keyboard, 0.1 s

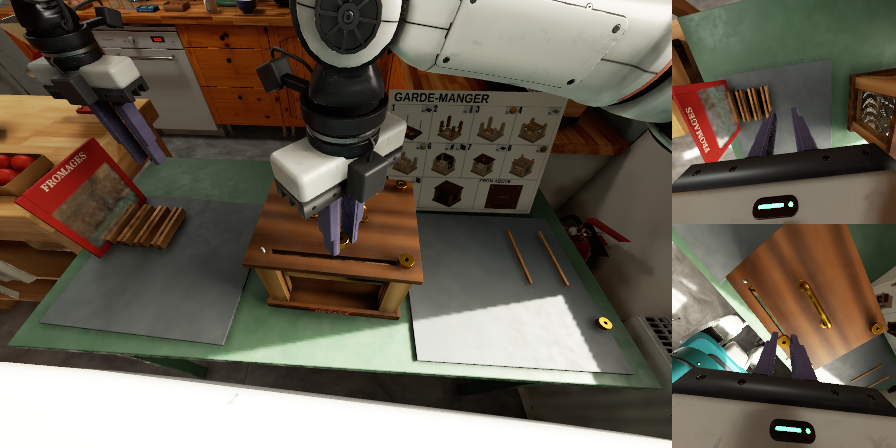R 6 295 199, 0 100 0, 76 0 65, 22. L -366 306 401, 0 100 0, 99 0 -11, 27. Base. Head 6 53. Camera 543, 0 80 61, 100 0 0

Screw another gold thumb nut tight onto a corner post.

R> a17 f1 w2 q3 x6
